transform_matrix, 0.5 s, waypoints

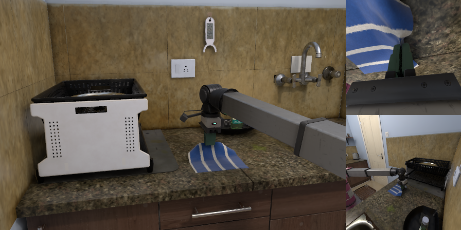R 270 -1055 55, 0 -5 -100, -5 -100 5, 2. Camera 599 -89 397, -19 -96 -23, -98 19 -1
matrix: 0.999 -0.047 0.003 0.270 -0.046 -0.998 -0.053 -1.055 0.005 0.053 -0.999 0.055; gripper: 0.002

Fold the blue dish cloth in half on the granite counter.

matrix: 0.999 -0.046 0.001 0.272 -0.046 -0.991 -0.125 -1.028 0.006 0.125 -0.992 0.068; gripper: 0.000
